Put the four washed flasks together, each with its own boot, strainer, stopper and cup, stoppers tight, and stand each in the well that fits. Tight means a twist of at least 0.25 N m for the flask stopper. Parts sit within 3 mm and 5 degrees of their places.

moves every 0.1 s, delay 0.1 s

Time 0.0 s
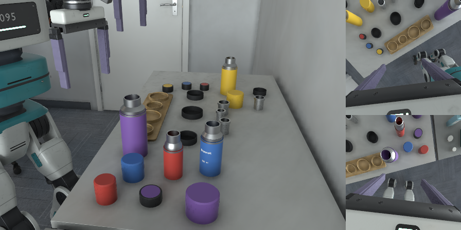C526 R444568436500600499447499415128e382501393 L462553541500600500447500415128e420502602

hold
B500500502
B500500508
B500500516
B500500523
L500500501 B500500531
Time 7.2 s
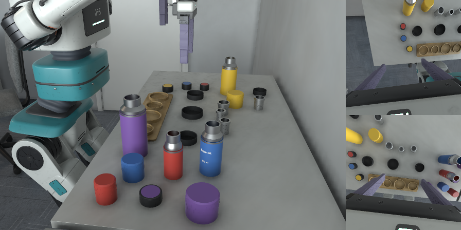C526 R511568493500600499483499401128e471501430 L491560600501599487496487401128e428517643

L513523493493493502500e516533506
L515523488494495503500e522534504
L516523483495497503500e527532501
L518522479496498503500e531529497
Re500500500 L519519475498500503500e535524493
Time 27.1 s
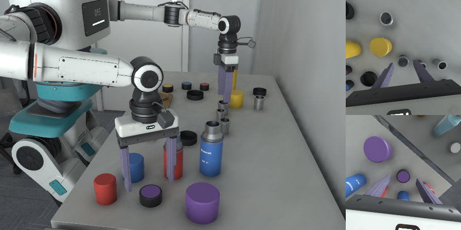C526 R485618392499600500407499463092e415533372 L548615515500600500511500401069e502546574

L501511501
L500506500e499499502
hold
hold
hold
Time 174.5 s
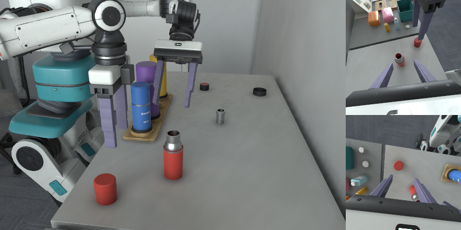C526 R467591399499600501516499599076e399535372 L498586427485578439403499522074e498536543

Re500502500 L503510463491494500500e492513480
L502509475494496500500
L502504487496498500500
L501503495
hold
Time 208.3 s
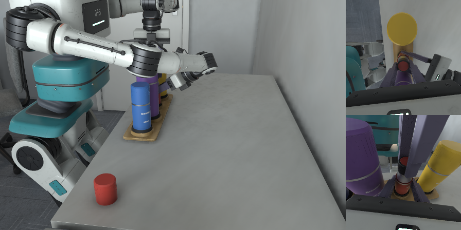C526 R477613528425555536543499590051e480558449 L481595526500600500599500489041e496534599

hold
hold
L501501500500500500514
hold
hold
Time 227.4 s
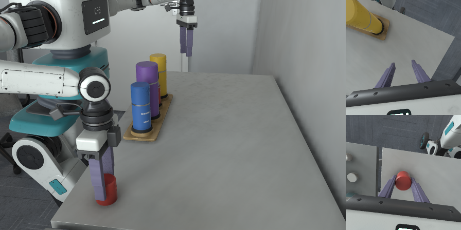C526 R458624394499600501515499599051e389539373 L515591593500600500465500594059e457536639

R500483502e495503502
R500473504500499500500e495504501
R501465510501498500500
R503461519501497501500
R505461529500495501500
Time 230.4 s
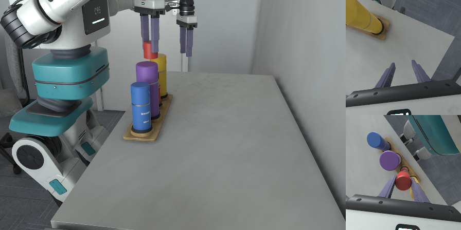C526 R479574524499600500442499581051e474500450 L515591593500600500465500594059e457536639

R502519504
R500510502500500499500
hold
hold
R500500500
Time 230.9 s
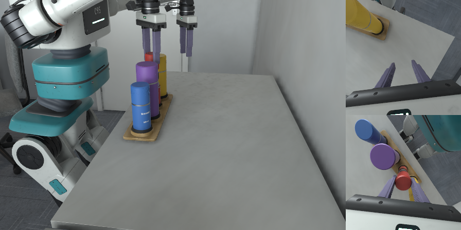C526 R480581526499600501441499581051e475503451 L515591593500600500465500594059e457536639

hold
hold
R501506500
R502513501
R501520501
R499524500
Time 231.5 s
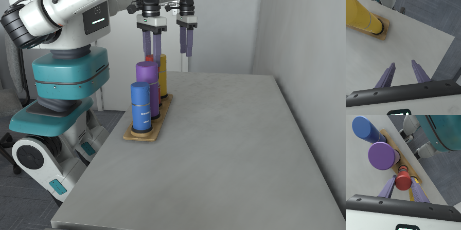C526 R480586526499600500441499581051e476505452 L515591593500600500465500594059e457536639

R499522500
R500518500
R500514500
R500510500e500501502
R501507500
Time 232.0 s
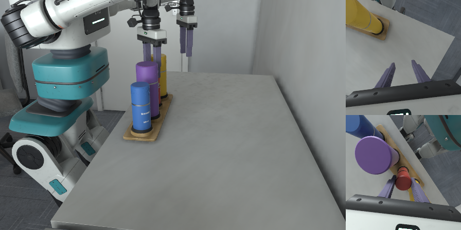C526 R480595526499600500441499581051e477509453 L515591593500600500465500594059e457536639

R501506500
R500505500
R500504501
hold
R500502501
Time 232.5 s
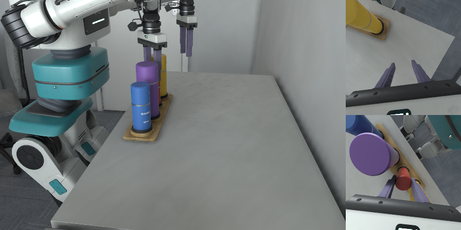C526 R480598526499600500441499581051e477509454 L515591593500600500465500594059e457536639

hold
hold
R499501501
hold
R500501501501500501517
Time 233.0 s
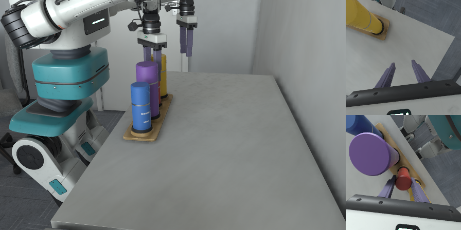C526 R480598526499600500441500581051e477509454 L515591593500600500465500594059e457536639

hold
hold
R499501501
R500500500500500500500
hold
R500499500
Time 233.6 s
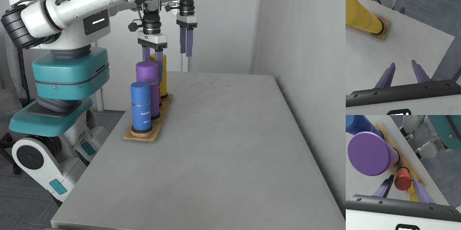C526 R480598526499600500441499581068e478510454 L515591593500600500465500594059e457536639

R500495500
R501488499
R502478497
R503469494
R507462489
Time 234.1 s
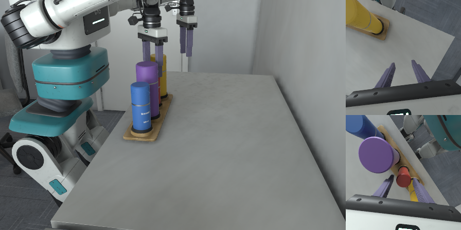C526 R481589525499600500441499581068e476506451 L515591593500600500465500594059e457536639

R511459482
R515461473
R518466466
R519472464
R518478466
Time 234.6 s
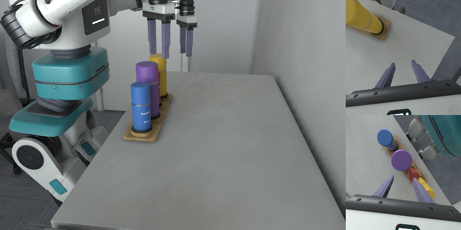C526 R489569510499600501441499581068e472499437 L515591593500600500465500594059e457536639

R514485474
R509491482
R505496490
R502499496
R501500499
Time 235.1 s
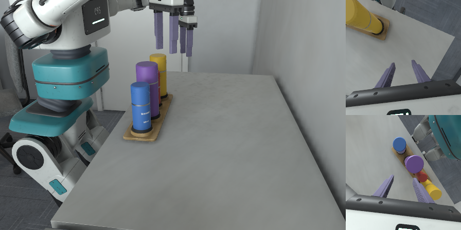C526 R494565501499600501441499581068e470499430 L515591593500600500465500594059e457536639

hold
hold
hold
hold
hold
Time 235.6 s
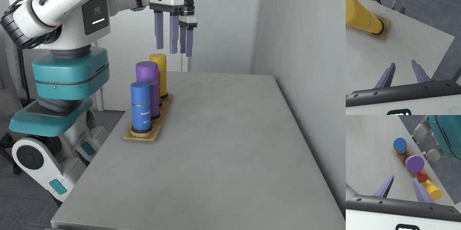C526 R494565501499600500441499581068e470499430 L515591593500600500465500594059e457536639

hold
hold
hold
hold
hold
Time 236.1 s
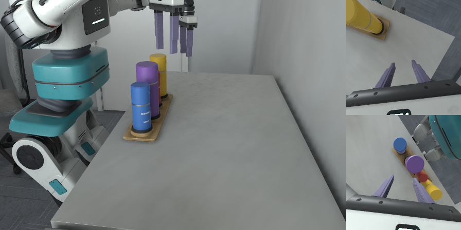C526 R494565501499600500441499581068e470499430 L515591593500600500465500594059e457536639

done
